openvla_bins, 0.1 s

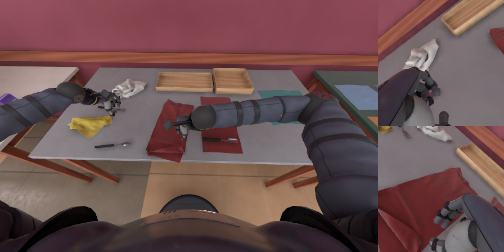R -32 38 566, -13 68 72, -35 -71 61, 23, tips 15 28 124, 24 66 126, 6 66 125, -10 40 66, -21 39 59. L -363 -82 643, 8 59 80, -3 81 -59, 17, tips 17 -24 107, 17 -68 108, 6 -44 75, -10 -40 66, -21 -39 59. Base. Head 0 54. Camera 584, 0 -58 -81

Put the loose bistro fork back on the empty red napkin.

128 128 128 128 128 128 60 128 128 128 128 128 128 128 128 128 128 128 128 128 128 128 116 122 136 129 129 131 40 128 128 128 128 128 128 128 128 128 128 128 128 128 128 128 128 128 128 128 128
